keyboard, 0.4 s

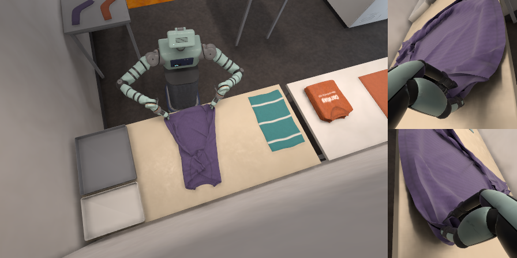R -190 1385 600, 1 100 0, 89 -1 -45, 1, tips 14 35 103, 17 49 105, 3 48 104. L 194 1386 707, 0 100 0, 57 0 82, 1, tips 14 -36 102, 18 -50 105, 4 -50 104. Base. Camera 1430, 2 94 34, 100 -3 0

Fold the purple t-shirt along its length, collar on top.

R> a2 r3 w4 e1 x1 L> d2 r3 x1
